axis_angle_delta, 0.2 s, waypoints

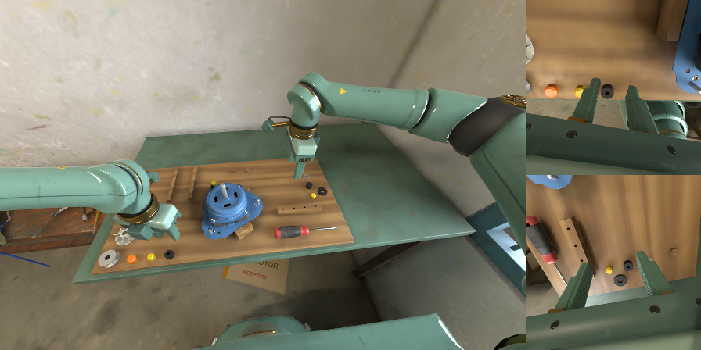R 512 -143 145, -1 1 -100, 100 -1 -1, 58. L 372 218 79, 0 0 -100, -21 -98 0, 34. Base. Camera 162 -8 523, 65 -7 -75, -11 -99 0

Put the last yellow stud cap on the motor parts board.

right position: 0.0 0.0 0.0
left position: 4.6 -1.4 1.3; rotation: 0.00 0.01 1.00 2.5
base: 0.0 0.0 0.0
